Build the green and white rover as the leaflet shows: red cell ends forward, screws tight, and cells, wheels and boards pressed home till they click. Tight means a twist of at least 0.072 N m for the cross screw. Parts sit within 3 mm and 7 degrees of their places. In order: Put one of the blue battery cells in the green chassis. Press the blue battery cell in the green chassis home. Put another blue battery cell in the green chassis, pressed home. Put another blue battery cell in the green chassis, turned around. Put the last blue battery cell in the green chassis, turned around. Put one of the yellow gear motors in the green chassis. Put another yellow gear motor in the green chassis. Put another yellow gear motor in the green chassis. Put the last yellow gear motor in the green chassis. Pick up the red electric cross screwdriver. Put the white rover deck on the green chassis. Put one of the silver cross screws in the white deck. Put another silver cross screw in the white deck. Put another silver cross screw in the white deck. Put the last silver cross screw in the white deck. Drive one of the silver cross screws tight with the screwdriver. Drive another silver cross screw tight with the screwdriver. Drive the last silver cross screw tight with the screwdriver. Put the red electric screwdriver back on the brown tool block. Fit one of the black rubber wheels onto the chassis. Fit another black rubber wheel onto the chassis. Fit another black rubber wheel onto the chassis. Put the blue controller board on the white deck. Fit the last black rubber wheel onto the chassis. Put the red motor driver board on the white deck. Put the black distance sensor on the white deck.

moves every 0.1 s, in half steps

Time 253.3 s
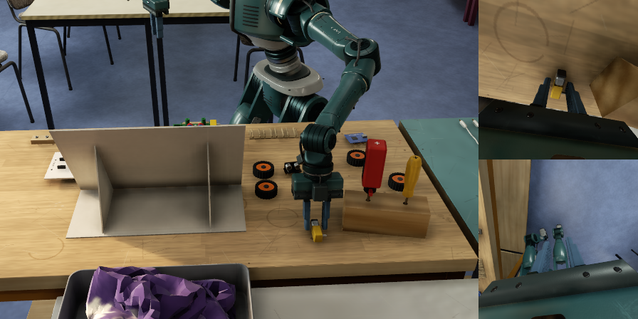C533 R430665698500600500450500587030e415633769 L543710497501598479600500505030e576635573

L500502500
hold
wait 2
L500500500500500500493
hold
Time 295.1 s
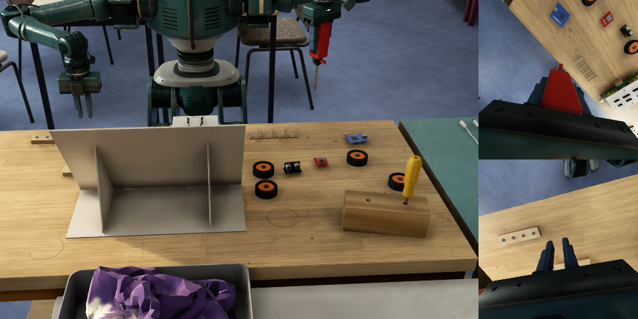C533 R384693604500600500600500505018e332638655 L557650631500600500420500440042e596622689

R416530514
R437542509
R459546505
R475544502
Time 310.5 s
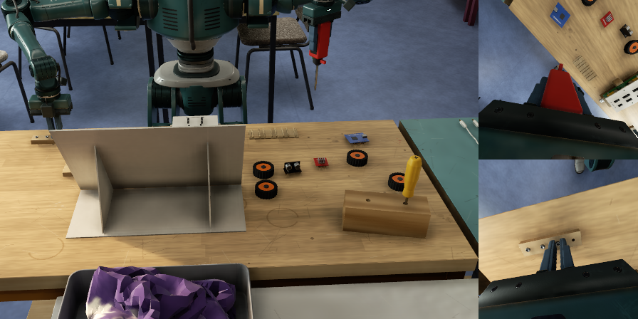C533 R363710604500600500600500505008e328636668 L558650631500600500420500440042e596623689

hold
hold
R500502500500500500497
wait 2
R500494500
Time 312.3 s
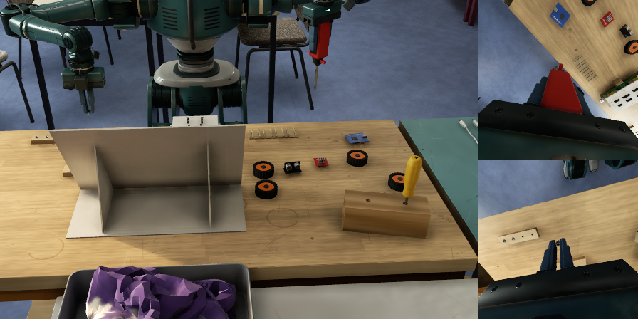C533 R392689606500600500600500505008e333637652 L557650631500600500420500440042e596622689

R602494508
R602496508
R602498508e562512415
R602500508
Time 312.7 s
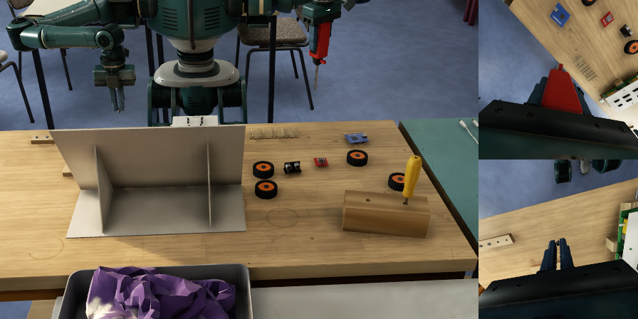C533 R414688607500600500600500505008e344641634 L557650631500600500420500440042e596623689

R602500508
R602498508
R599496505
R600496508
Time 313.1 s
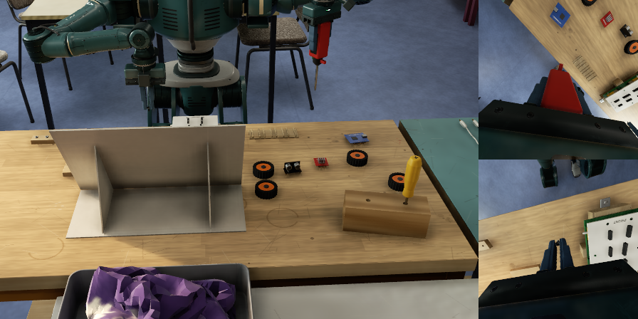C533 R435688609500600500600500505008e362644619 L557650631500600500420500440042e596623688

R600498510
R602498510
R600498508
R592498506
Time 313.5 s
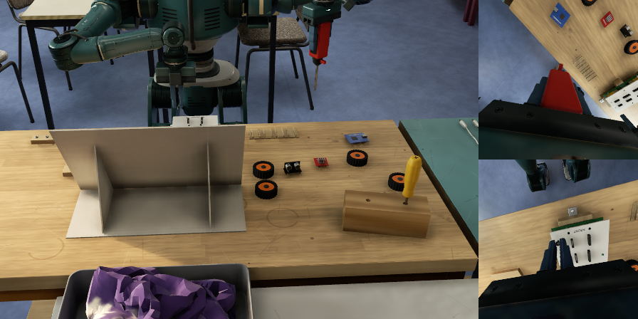C533 R457687610500600500600500505008e383645609 L558650631500600500420500440042e596623688

R582500504
R568508504
R550520505
R526528503
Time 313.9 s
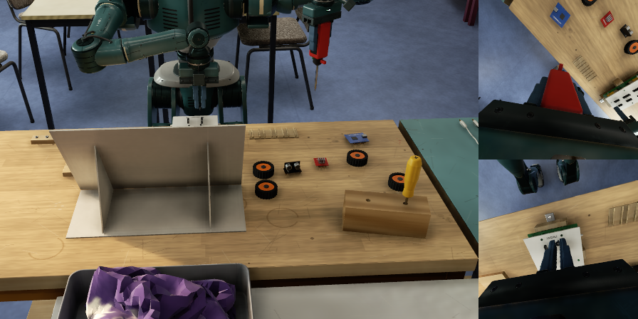C533 R471689611500600500600500505008e397645606 L558650631500600500420500440042e596623688

R510530500
R502524498
R500516500
R498508500
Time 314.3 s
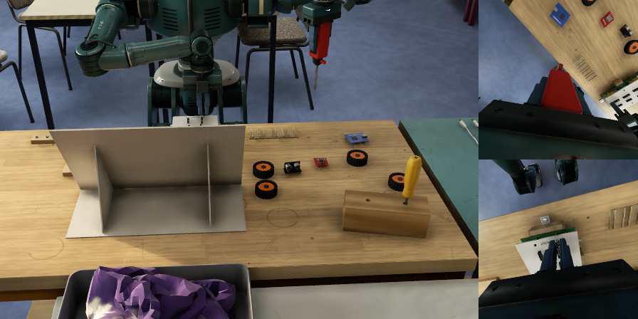C533 R473694611500600500600500505008e398648607 L557650631500600500420500440042e596623688

hold
hold
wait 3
R498500500
R498502500
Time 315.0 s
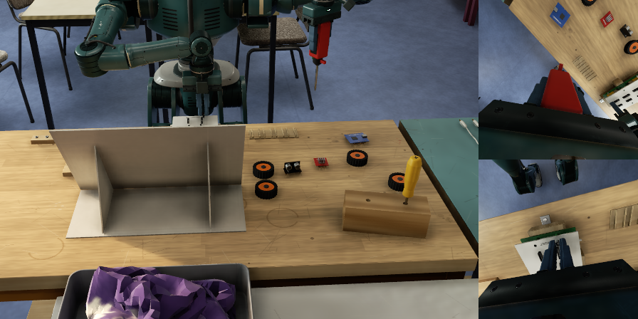C533 R472694611500600500600500505008e398648607 L558650631500600500420500440042e596623688

hold
R500504500
R500506500
R500508500
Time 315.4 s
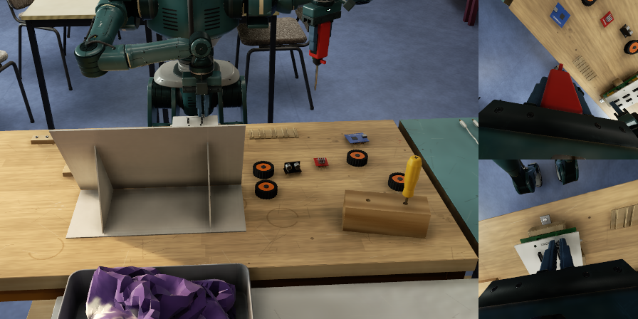C533 R472695611500600500600500505008e398649607 L558650631500600500420500440042e596623688

R500508500
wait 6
R500502500500500500509
hold
hold
hold
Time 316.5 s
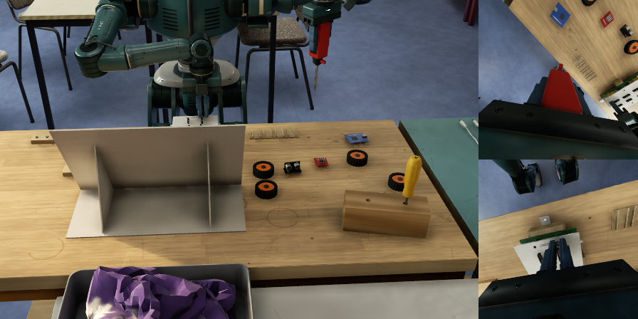C533 R472696611500600500600500505008e398649607 L557650631500600500420500440042e596623688

hold
hold
R500500502
hold
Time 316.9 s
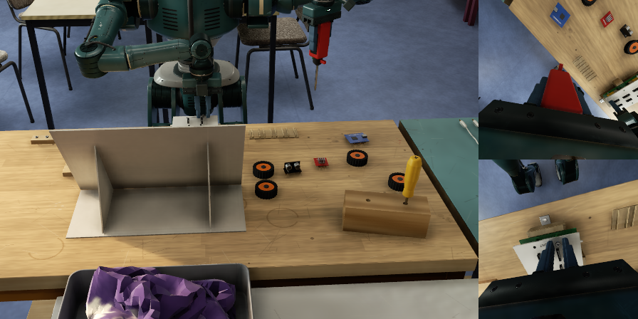C533 R472696611500600500600500505017e398649607 L558650631500600500420500440042e596623688

hold
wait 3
R498492500
R496484499
R490474498
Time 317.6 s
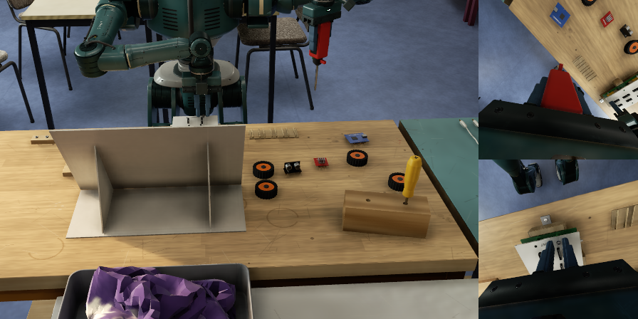C533 R472695611500600500600500505017e397648607 L557650631500600500420500440042e596623688

R480472498
R458476497
R436482495
R416488493
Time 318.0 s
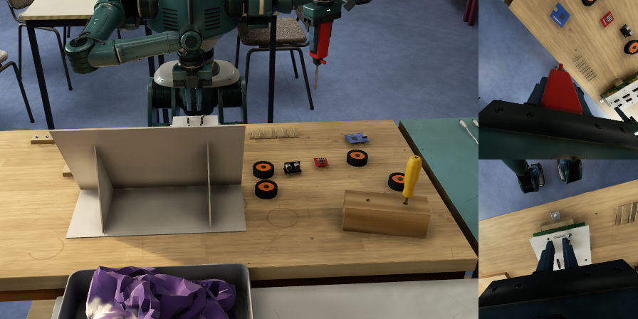C533 R464690611500600500600500505017e389646607 L558650631500600500420500440042e596623689

R406496491
R400502490
R398504492
R396506494
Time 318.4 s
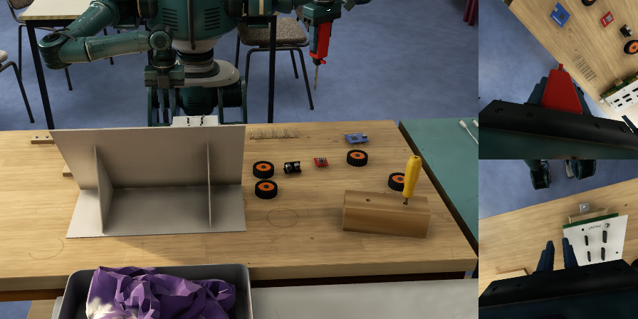C533 R443689609501600500600499505017e369645615 L557650631500600500420500440042e596623689

R396508494
R400508492
R400508492
R399506494e426480574
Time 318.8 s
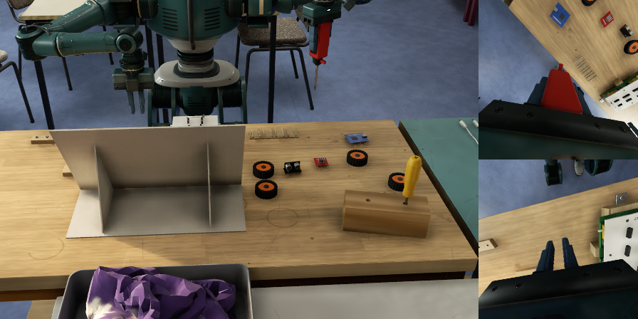C533 R422691607501600500600500505017e350644628 L557650631500600500420500440042e596623689

R397506494
R397506494
R397508494
R399506496
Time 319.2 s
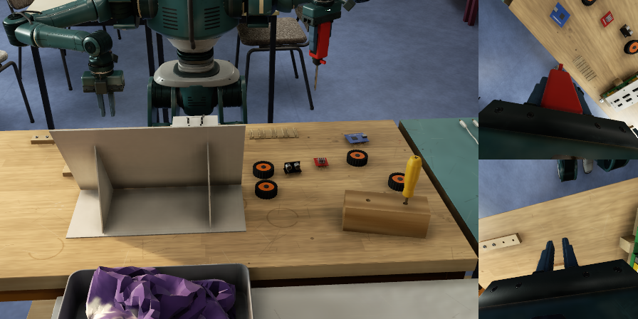C533 R400692606500600500600500505017e336640646 L557650631500600500420500440042e596622689

R401506497
R397506496
R399504496
R399506496
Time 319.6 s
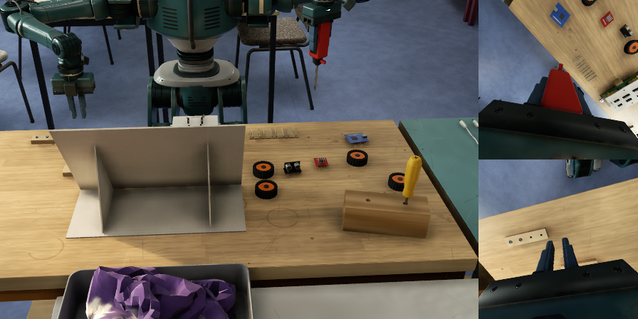C533 R379693605500600500600500505017e330635662 L557650631500600500420500440042e596622689

R399510496
R409520496
R423530497
R446540496
